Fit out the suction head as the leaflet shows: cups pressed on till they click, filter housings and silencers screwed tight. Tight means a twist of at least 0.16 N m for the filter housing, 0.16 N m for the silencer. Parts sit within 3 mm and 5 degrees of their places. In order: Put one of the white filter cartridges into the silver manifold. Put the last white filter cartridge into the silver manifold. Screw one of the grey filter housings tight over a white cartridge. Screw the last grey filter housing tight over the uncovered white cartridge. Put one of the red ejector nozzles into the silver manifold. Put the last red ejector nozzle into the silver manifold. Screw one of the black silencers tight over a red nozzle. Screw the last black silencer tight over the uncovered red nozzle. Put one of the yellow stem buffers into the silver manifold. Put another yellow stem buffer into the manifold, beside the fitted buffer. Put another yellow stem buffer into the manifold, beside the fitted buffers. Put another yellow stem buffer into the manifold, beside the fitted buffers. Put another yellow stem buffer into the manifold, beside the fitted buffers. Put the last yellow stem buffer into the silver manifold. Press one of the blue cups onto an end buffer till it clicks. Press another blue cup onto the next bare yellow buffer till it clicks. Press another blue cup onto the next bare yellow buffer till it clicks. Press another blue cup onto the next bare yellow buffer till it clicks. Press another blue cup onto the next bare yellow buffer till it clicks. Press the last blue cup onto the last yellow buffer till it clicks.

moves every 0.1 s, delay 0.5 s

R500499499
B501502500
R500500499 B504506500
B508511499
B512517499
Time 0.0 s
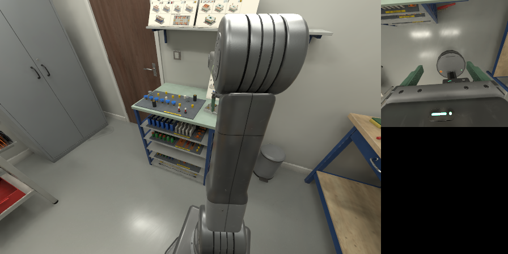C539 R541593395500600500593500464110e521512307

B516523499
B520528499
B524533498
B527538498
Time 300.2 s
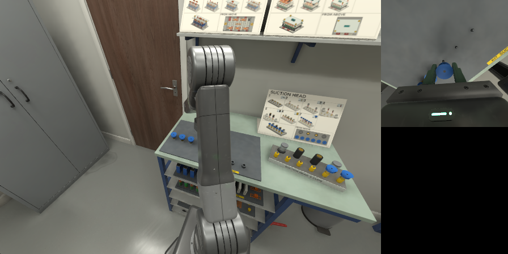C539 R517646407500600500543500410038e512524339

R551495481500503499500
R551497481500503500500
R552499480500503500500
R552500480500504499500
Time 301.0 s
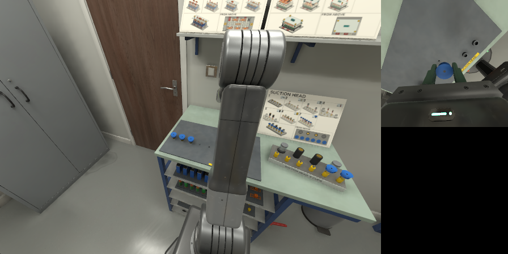C539 R556629393499600500533500406038e527517323

R551499481500503499500
R551500481499504500500
R551500481499504500500
R551500480500503499500
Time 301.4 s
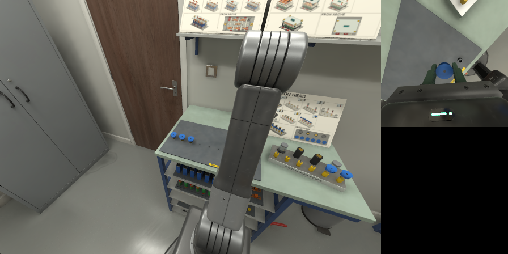C539 R579629385499600500528500404038e536517322

R550499480500503499500
R550500481500504499500
R551501481500504499500
R550502481500503499500
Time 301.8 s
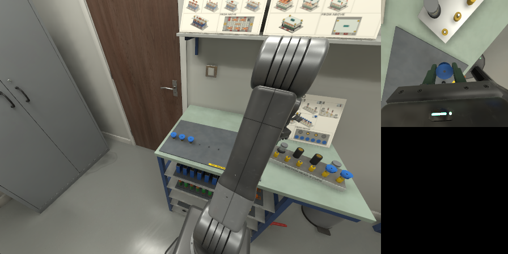C539 R601629377499600500523500403038e546520323

R548503481500503500500
R545504483500503500500
R536506486500503499500
R526508489
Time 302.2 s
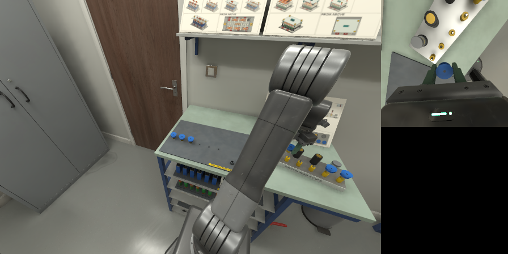C539 R624629369499600500518500402038e558524324

R513508494
R504507497
R500504499
hold
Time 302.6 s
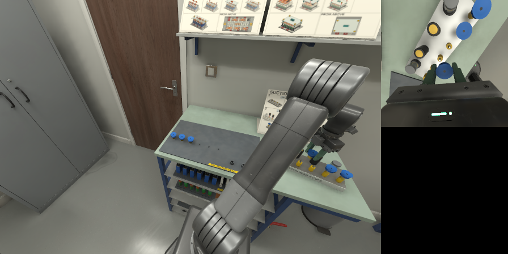C539 R645631361499600500513500401038e571531324

hold
hold
hold
hold
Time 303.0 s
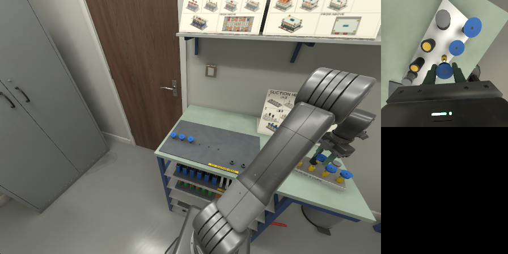C539 R653635358500600500512500401038e577535325

R497498500
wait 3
R499505500
R498510500
R498514500
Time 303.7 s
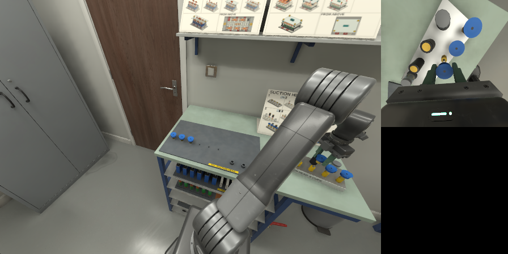C539 R653635358500600500512500401038e577535325

R499516500
R499515500
R498511499
R498509499
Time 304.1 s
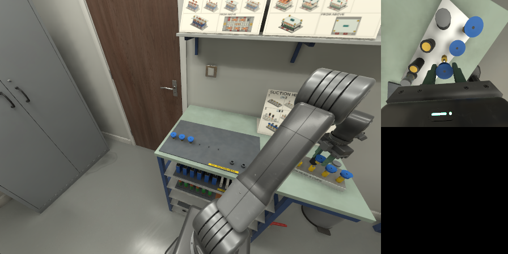C539 R653637358500600500512500401038e577535325

R499508500
hold
R498505500
hold
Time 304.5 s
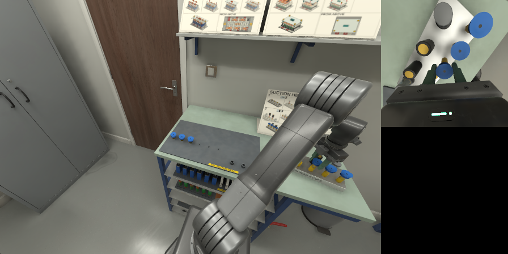C539 R653644358500600500512500401038e579537327

hold
R498501500
R498498500
hold
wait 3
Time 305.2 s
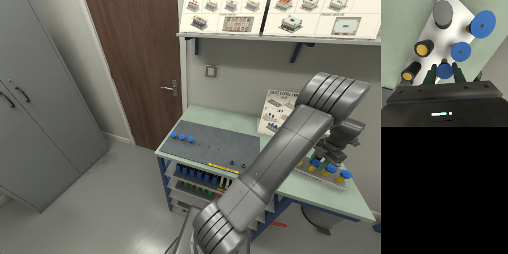C539 R653645358500600500512500401038e580538327

R498499500500500500514
hold
hold
hold
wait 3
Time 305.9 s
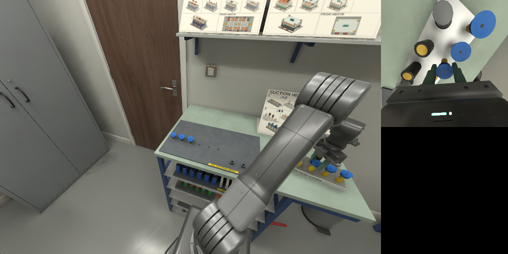C539 R653645358500600500512500401038e579538327

hold
R499500499
hold
R499499499
hold
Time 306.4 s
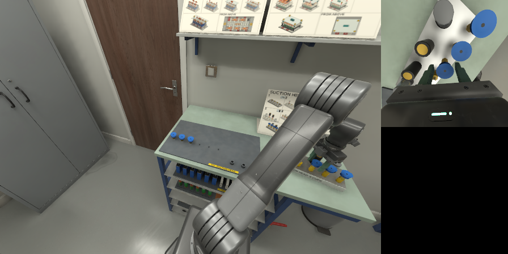C539 R653645358500600500512500401052e579538327

hold
R499492499
R499484499
R497476500
R492472502
R477475508500499500500
R462481513500497500508
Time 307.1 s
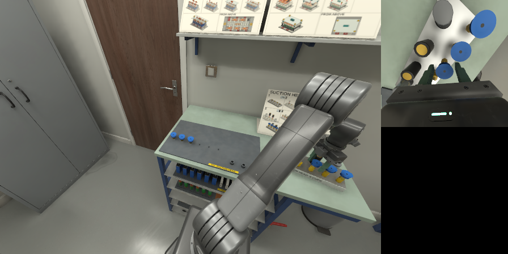C539 R653645358500600500512500401052e580538327

R453487516500497500500
R450492517500497500500
R449495518500497501500
R448497518500497501500
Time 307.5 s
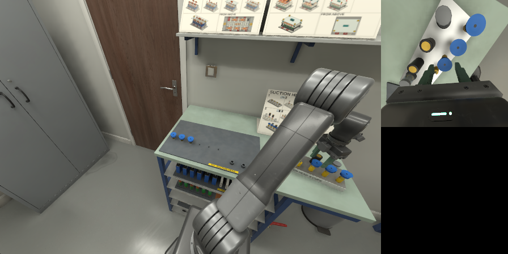C539 R651636358500600500512500401052e576534325

R448498517500497500500
R448498517500497500500
R449498518501496500500
R449499518501496501500
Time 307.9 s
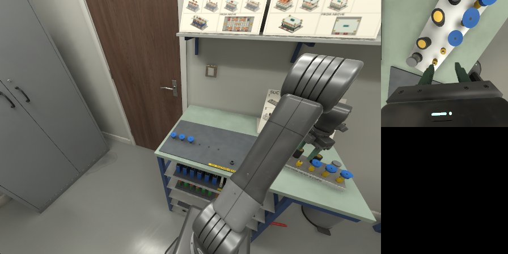C539 R633630365501600500516500401052e563527324

R449500517500497501500
R449499517500497500500
R449499518500497500500
R449499518500497501500
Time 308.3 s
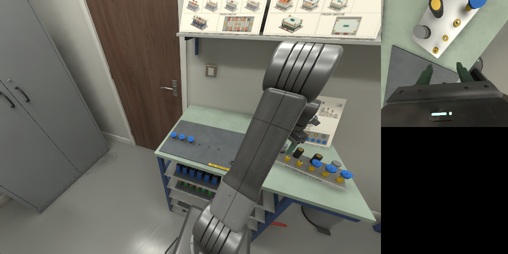C539 R611630373501600500520499402060e550521323

R449500517500497501500
R449499517501497501500
R449499518501497500500
R449499518500497500500
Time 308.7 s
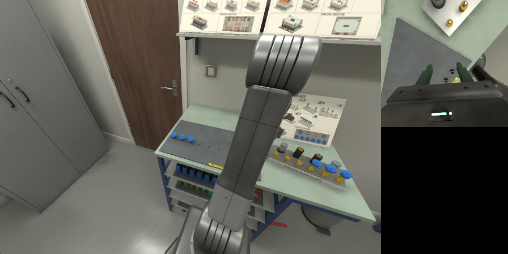C539 R589630381501600500526500403060e540518323

R449500517500497501500
R450500517500496501500
R450500518500496501500
R450500518501497501500
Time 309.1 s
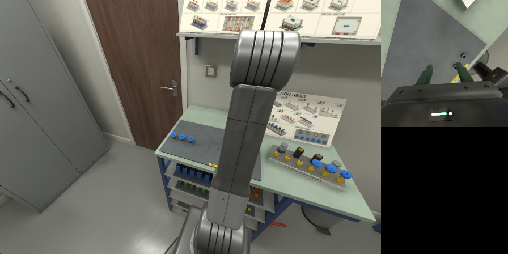C539 R567630389500600500530500405060e531517323

R450502518501497501500
R450505517500497500500
R451509517500497500500
R452514516500497501500
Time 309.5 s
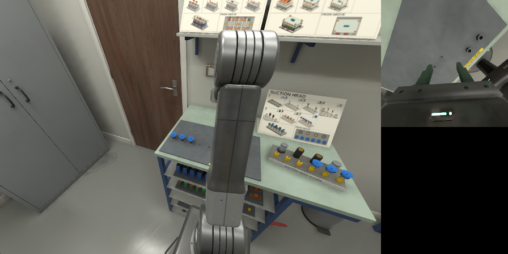C539 R545630397501600499535499406060e523517325

R457521515500497501500
R465526513501497501500
R477527508501498501500
R489524503501498501500
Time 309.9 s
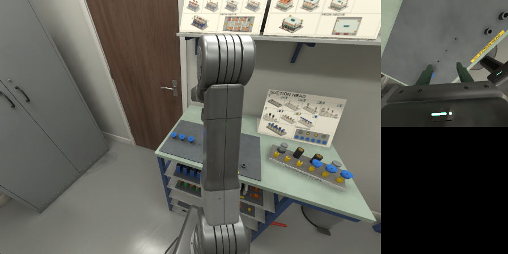C539 R522631405501600500539499408060e515519330

R496518500
R500511499500500500500
hold
hold
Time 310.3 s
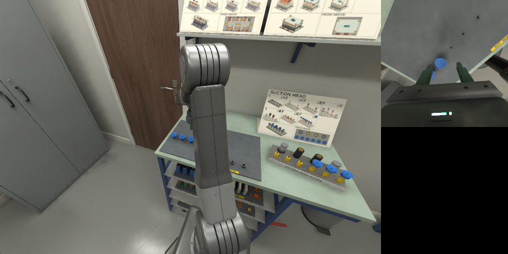C539 R504640412500600500543499410060e506525338

hold
hold
R500500499
hold
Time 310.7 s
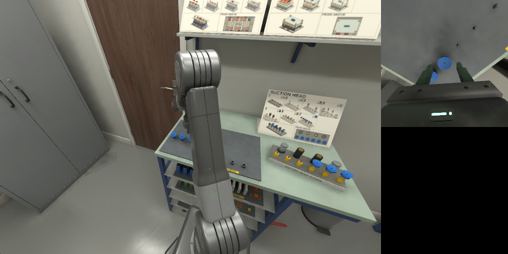C539 R500648413500600500545500411060e504529344

R501501499
R501505499
R501512498
R501518498
R501517499
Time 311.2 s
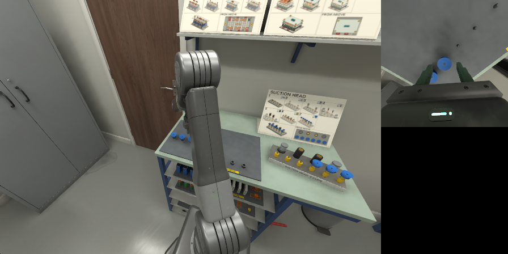C539 R500648413500600500545500410060e503529344

R501512499
R501507499
hold
hold
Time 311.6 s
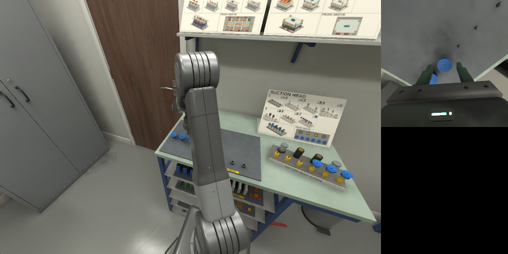C539 R500651413500600500545500410060e503530345

R500498499501500500469
hold
hold
R501500499
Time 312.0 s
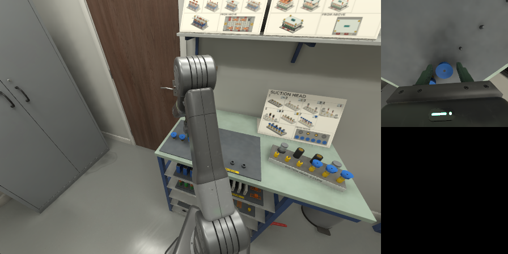C539 R501657413500600500545500410060e502533349

hold
hold
hold
hold
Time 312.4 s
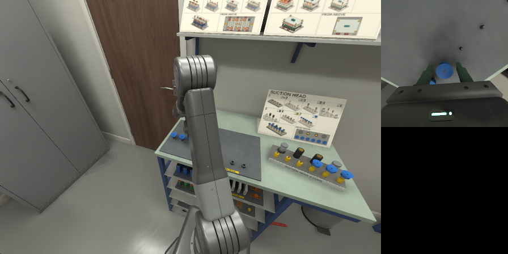C539 R501658413500600500545500410047e502532348

R501492498
R502483498
R506469497500501500500
R512459495500503500500
R523456491500504500500
R533461488499503500500
R542470485499503500500
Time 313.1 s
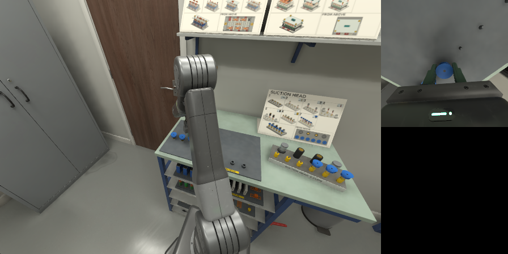C539 R501657413500600500544500410038e502532348

R547478483500504500500
R551485482500504500500
R552490481500504500500
R552495481500503499500
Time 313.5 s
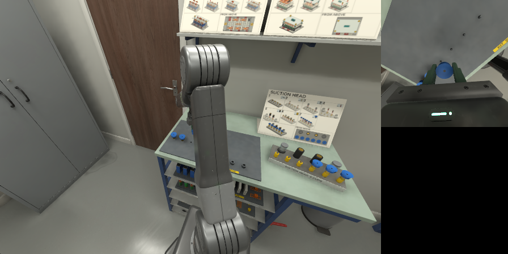C539 R508639411500600501541500409038e507525338

R552497481500503499500
R552499482500504499500
R553499482500504499500
R553499481500503500500
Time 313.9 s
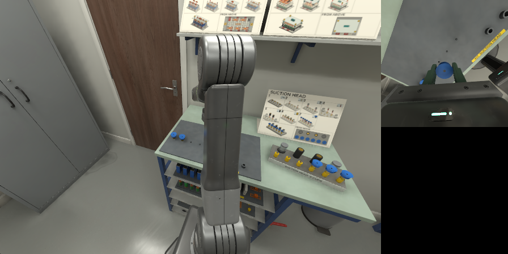C539 R529630404499600500536500407038e516519329

R552500481500503500500
R552500482499504499500
R552499482499504499500
R552499482500504499500
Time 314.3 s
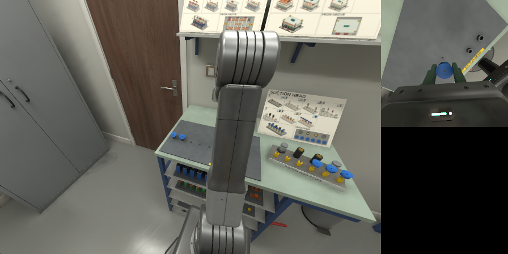C539 R551629396500600500531500405038e525517325

R552500482500504499500
R552500481500503499500
R552500482500503499500
R551500482500504500500
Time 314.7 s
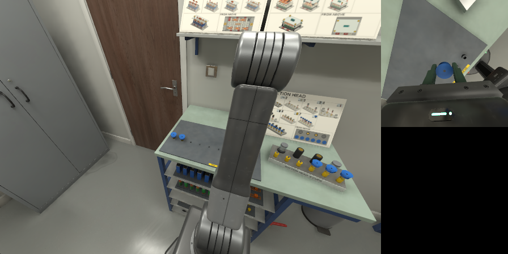C539 R574629388499600500525500403038e533518324

R551500482500504500500
R552500481500503499500
R551501481500503499500
R549503482500504499500
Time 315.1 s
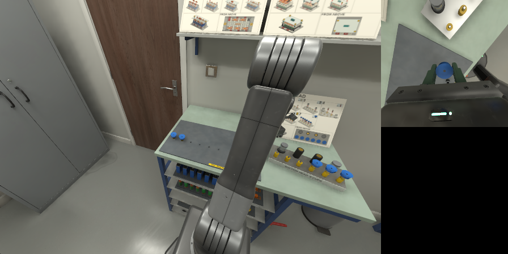C539 R597629380500600500520500402038e543519324

R546505484500504499500
R537507487
R527508490500502500500
R514507494
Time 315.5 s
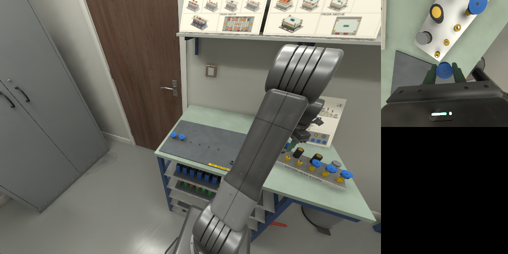C539 R620630373499600500515500401038e554523325

R505507497
R500504499
hold
hold
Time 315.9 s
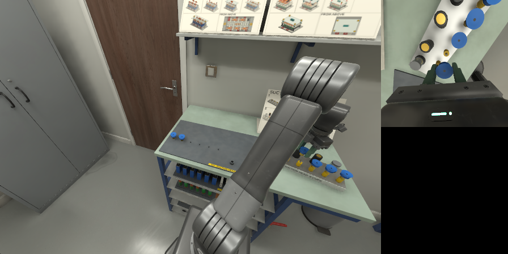C539 R639633367500600500511500401038e566529326

hold
hold
R498499500
hold
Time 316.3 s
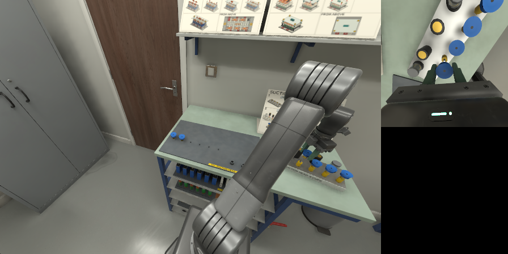C539 R642635366500600500510500400038e570532327

R498499500
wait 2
R498504499
R497510499
R498514500
R499515500
R499513499
R498511499
R498509499
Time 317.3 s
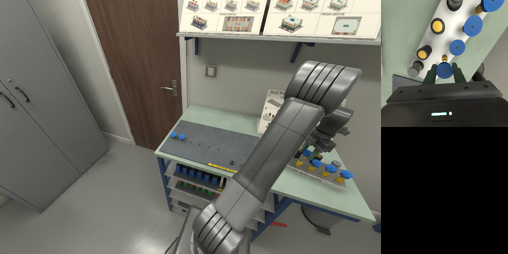C539 R641636366500600500510500400038e570532327

R499507499
R499505500
hold
hold
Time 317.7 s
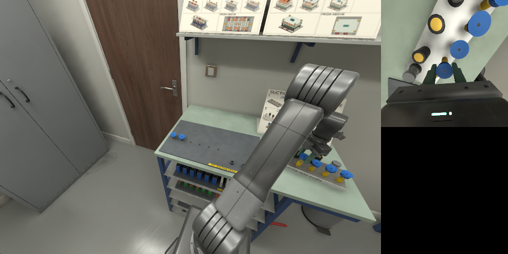C539 R641642366499600500510500400038e572534329

R498501500
R498498500
R498497500
hold
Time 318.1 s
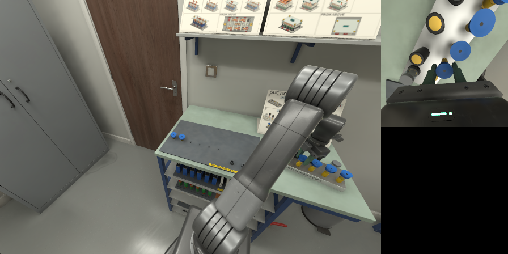C539 R641645366500600500510500400038e573535330

hold
R498498500
R498499500500500500514
hold
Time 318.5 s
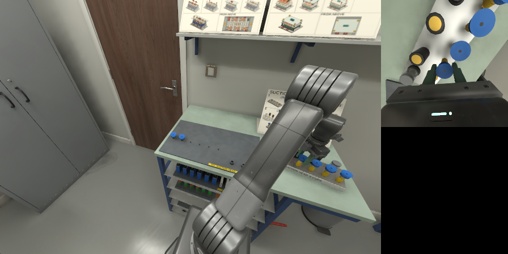C539 R641645366500600500510500400038e573535329

hold
hold
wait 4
R499499499
hold
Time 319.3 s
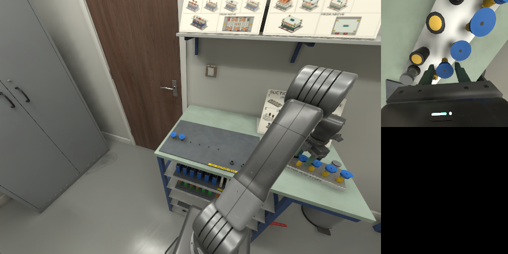C539 R641645366500600500510500400052e573535330

R500499498
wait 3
R498492500
R498484500
R496476500
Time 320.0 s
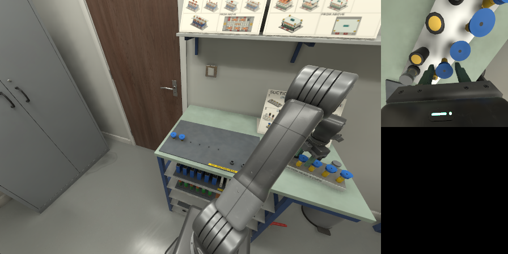C539 R641645365500600500510500400052e573535329

R491472502500499500500
R477475507500498500500
R462482512500498500508
R452488515500497500500
R449492517500497500500
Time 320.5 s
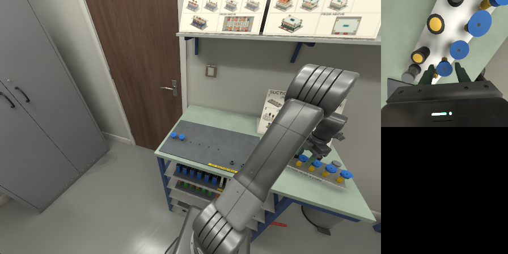C539 R641642365500600500510500400052e572533328

R448495517500497500500
R448497517500497500500
R448498516500497500500
R448499517500497500500
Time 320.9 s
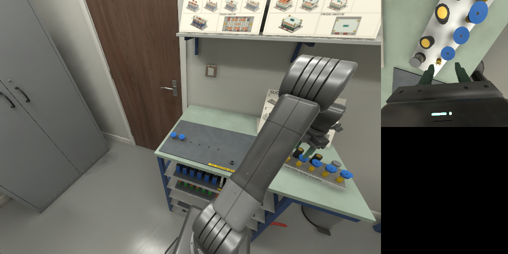C539 R634633368500600500512500401052e563527326

R448499517500497501500
R448499517500496501500
R448499516
R448499516501497500500
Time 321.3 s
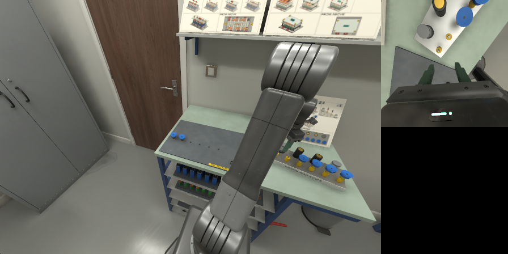C539 R610630376500600500517500401052e550522325

R448499517501496500500
R448499517500497501500
R449500517500497501500
R449500517500497501500
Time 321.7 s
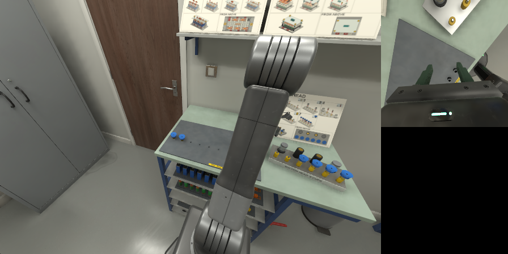C539 R587630384500600500522499402060e539519324

R449499517500497501500
R449499517501497500500
R449499517501497500500
R448499516500497501500
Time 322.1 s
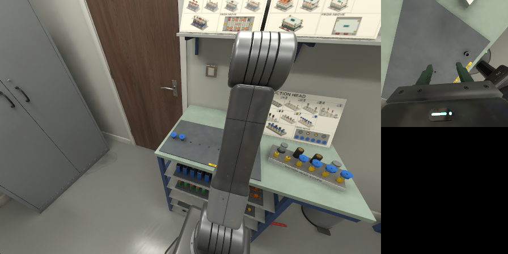C539 R565629392501600500526500403060e530517324

R449500517500497501500
R449501517500496501500
R449503517500496501500
R450505516500497501500
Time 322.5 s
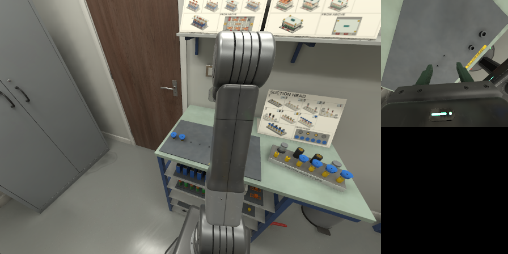C539 R542629399501600500530500405060e522518326

R450508516501497500500
R452513516501497500500
R457520514500497501500
R464526512500497501500
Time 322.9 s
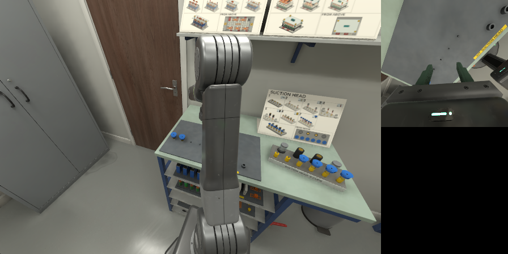C539 R520630407500600500535500406060e514520330

R476528507
R488525503501498501500
R497518500
R500511499
